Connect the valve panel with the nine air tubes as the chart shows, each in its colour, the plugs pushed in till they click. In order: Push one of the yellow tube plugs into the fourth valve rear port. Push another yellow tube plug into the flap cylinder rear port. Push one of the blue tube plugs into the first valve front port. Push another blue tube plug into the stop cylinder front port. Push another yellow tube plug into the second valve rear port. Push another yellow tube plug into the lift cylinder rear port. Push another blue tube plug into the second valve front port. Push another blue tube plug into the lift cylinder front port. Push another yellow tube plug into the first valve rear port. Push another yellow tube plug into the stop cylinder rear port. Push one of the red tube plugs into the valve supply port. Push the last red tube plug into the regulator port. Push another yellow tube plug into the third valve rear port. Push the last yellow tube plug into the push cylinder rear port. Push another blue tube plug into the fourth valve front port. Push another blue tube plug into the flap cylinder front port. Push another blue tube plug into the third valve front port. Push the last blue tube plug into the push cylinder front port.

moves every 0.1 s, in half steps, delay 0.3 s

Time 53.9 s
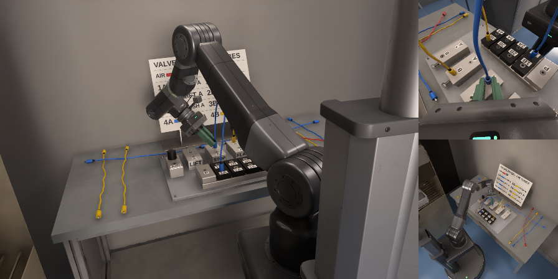C522 R496611510566571475463501407014e491516457

R509504495
R511504496
R510508498
R505512498
R503520499
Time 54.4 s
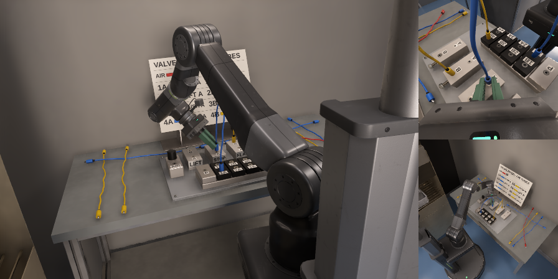C522 R497613510566571475463501407014e491517458

R503526499
R503522499
hold
R504510500
R506502501
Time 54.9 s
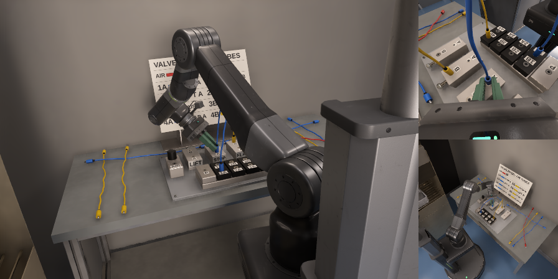C522 R497615510567569474463501407014e490519459

hold
R504500500
hold
hold
R504500500502500501516
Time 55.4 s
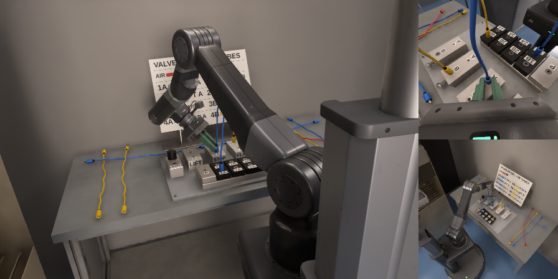C522 R497615510566570474463500407014e490519459

hold
hold
hold
hold
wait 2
R498494499
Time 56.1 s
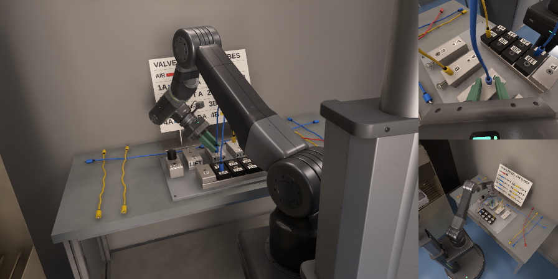C522 R498616510566570474463500407030e490518459

R495486502
R477468507499496502500
R456446513500494504500
R438434519503484512500
R428434521506474520500
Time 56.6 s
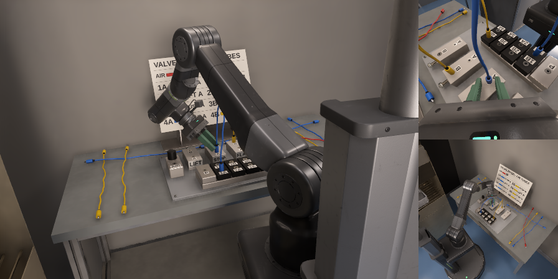C522 R496613511566571475464501407030e490518459

R422444510506462529500
R421460498507454537500
R424470482503450541500
R427478468497446543500
R427482452495446544500
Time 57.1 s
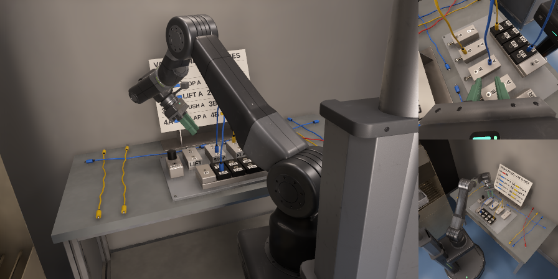C522 R477598515556583492487499401030e489511450

R428484442490446544500
R433488431484446543500
R437494424480446542500
R440498416475444539500
R445502410472444535500
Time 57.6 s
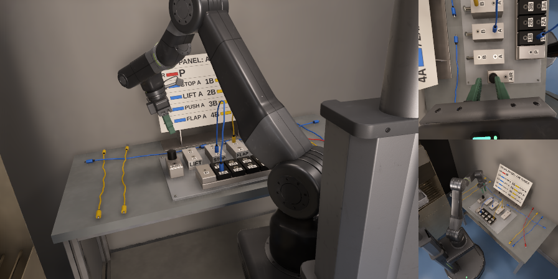C522 R457593503518598507537500407030e495496434

R450508405467446533500
R453512403464446529500
R455518403459446525500
R458524403457444522500
R464530403457444517500
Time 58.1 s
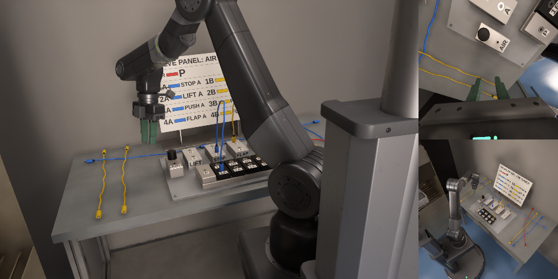C522 R441594480487598483579500438030e499490427

R469534406455444512500
R473538412455446507500
R478544421456448504500
R487552434462452500500
R494560448470462497500
